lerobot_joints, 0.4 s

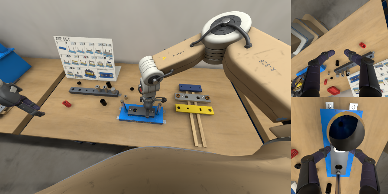R joints 96 -2 -117 95 -62 3 20, 337 -61 71, 1 1 -100, -97 24 -1, 47, tips 0 -31 146, 0 32 147. L joints 131 60 -123 118 -84 18 8, 327 398 235, 0 0 -100, 71 71 0, 24, tips 0 20 146, 0 -20 147. Torso joints 540. Base. Head -9 56. Camera 89 -8 597, 55 -9 -83, -15 -99 0
{"right_j1.pos": 96.2, "right_j2.pos": -2.3, "right_j3.pos": -117.2, "right_j4.pos": 94.5, "right_j5.pos": -61.9, "right_j6.pos": 2.7, "right_j7.pos": 20.2, "right_grip.pos": 37, "right_thumb_x.pos": 0.0, "right_thumb_y.pos": -31.5, "right_thumb_z.pos": 145.8, "right_index_x.pos": 0.0, "right_index_y.pos": 32.0, "right_index_z.pos": 146.6, "left_j1.pos": 131.4, "left_j2.pos": 59.7, "left_j3.pos": -123.2, "left_j4.pos": 117.9, "left_j5.pos": -83.6, "left_j6.pos": 18.1, "left_j7.pos": 8.4, "left_grip.pos": 19, "left_thumb_x.pos": 0.0, "left_thumb_y.pos": 20.5, "left_thumb_z.pos": 145.9, "left_index_x.pos": 0.0, "left_index_y.pos": -20.3, "left_index_z.pos": 146.6, "t1.pos": 540.4, "forward.pos": 0.0, "left.pos": 0.0, "turn_left.pos": 0.0, "pan.pos": -8.7, "tilt.pos": 56.3}

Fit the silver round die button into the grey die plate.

{"right_j1.pos": 102.4, "right_j2.pos": 0.3, "right_j3.pos": -111.5, "right_j4.pos": 96.8, "right_j5.pos": -64.3, "right_j6.pos": 7.1, "right_j7.pos": 21.5, "right_grip.pos": 23, "right_thumb_x.pos": 0.0, "right_thumb_y.pos": -22.6, "right_thumb_z.pos": 144.6, "right_index_x.pos": 0.0, "right_index_y.pos": 18.3, "right_index_z.pos": 144.3, "left_j1.pos": 131.4, "left_j2.pos": 59.7, "left_j3.pos": -123.2, "left_j4.pos": 117.9, "left_j5.pos": -83.6, "left_j6.pos": 18.1, "left_j7.pos": 8.4, "left_grip.pos": 19, "left_thumb_x.pos": 0.0, "left_thumb_y.pos": 21.0, "left_thumb_z.pos": 145.9, "left_index_x.pos": 0.0, "left_index_y.pos": -21.1, "left_index_z.pos": 146.7, "t1.pos": 540.4, "forward.pos": -0.1, "left.pos": -0.2, "turn_left.pos": 0.0, "pan.pos": -8.8, "tilt.pos": 56.3}
